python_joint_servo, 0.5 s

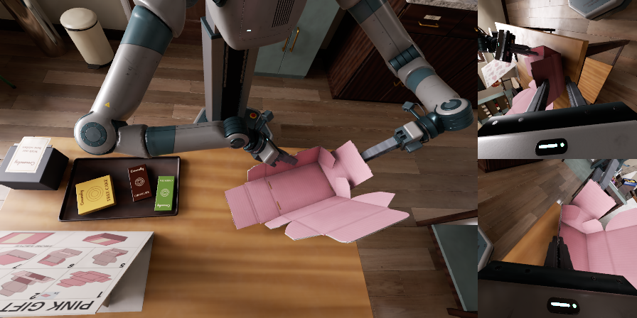R joints 43 49 -70 129 -134 41 -20, 496 -33 839, 33 74 -58, 90 -7 43, 3. L joints 46 42 -41 98 99 -80 36, 593 147 896, -6 -74 -67, 4 67 -74, 41. Torso joints 680. Base. Camera 683 -393 1482, -36 26 -90, 40 91 11
right.servo_j([0.755, 0.849, -1.230, 2.258, -2.340, 0.715, -0.343])
right.gripper.move(0.003)
left.servo_j([0.811, 0.736, -0.722, 1.706, 1.733, -1.391, 0.627])
left.gripper.move(0.041)
torso.move(0.680)
base.move(0.000, 0.000, 0.000)

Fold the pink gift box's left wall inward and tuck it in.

right.servo_j([0.757, 0.848, -1.232, 2.256, -2.336, 0.714, -0.345])
right.gripper.move(0.000)
left.servo_j([0.859, 0.690, -0.767, 1.753, 1.662, -1.397, 0.739])
left.gripper.move(0.042)
